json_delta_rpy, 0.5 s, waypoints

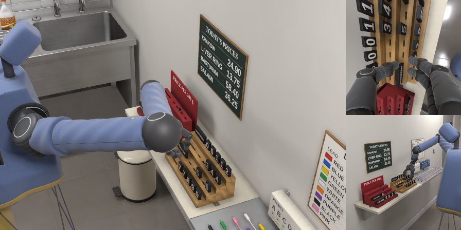R 655 -290 146, 41 -3 -91, -91 7 -42, 22, tips 0 -23 177, 15 21 178, -15 21 178. Base. Camera -111 -1680 1449, 38 72 -58, 89 -46 1

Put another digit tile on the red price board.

{"arm": {"position": {"x": -13.5, "y": -92.7, "z": -31.3}, "rotation": {"roll": -0.3, "pitch": 0.0, "yaw": -0.2}, "grip": 0.15, "thumb": {"thumb_x": 0.0, "thumb_y": -0.4, "thumb_z": -0.2}, "index": {"index_x": 0.0, "index_y": -0.3, "index_z": -0.4}, "middle": {"middle_x": 0.0, "middle_y": 0.2, "middle_z": -0.4}}}
